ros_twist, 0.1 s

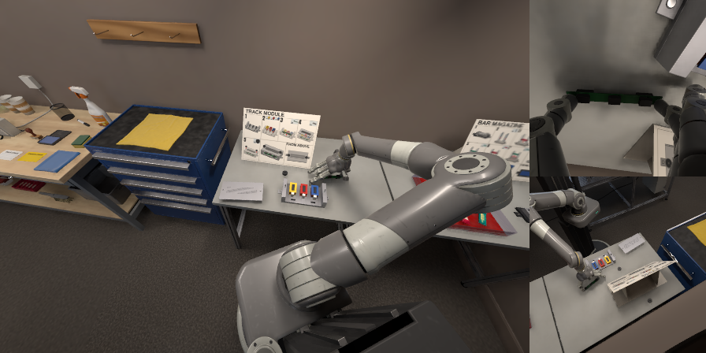R 476 -416 36, 21 -6 -98, 25 97 0, 121, tips 0 -75 176, 30 108 170, 0 69 178, -30 103 172. Base. Camera 12 131 788, 59 -21 -78, -34 -94 0

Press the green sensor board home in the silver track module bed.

twist: {linear: {x: 0.000, y: 0.000, z: 0.000}, angular: {x: 0.00, y: 0.00, z: 0.00}}
gripper: {position: 0.106}
thumb: {thumb_x: 0.000, thumb_y: 0.000, thumb_z: 0.000}
index: {index_x: 0.000, index_y: 0.000, index_z: 0.000}
middle: {middle_x: 0.000, middle_y: 0.000, middle_z: 0.000}
ring: {ring_x: 0.000, ring_y: 0.000, ring_z: 0.000}
cmd_vel: {linear: {x: 0.000, y: 0.000}, angular: {z: 0.00}}
